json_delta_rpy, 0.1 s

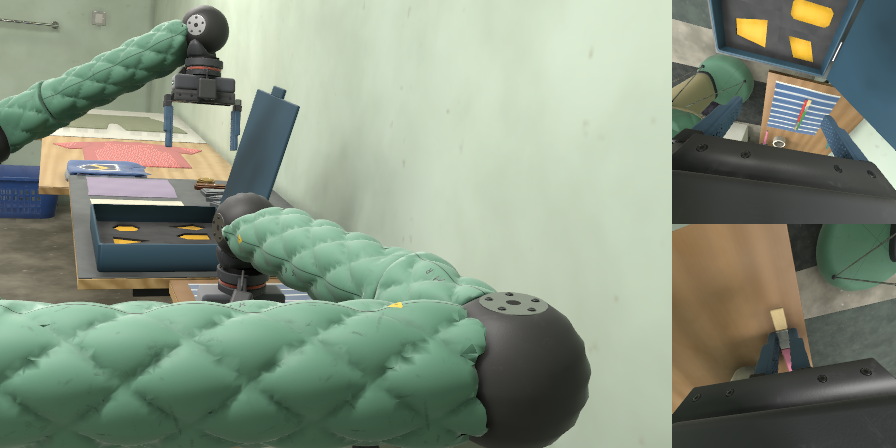R 535 67 12, 0 -1 -100, -99 11 0, 15. L 597 536 252, -2 -21 -98, 100 -9 0, 110. Camera 215 -846 476, 43 87 -24, 90 -41 11

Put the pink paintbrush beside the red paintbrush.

{"right": {"position": {"x": 0.4, "y": -0.2, "z": 3.6}, "grip": 0.12}}
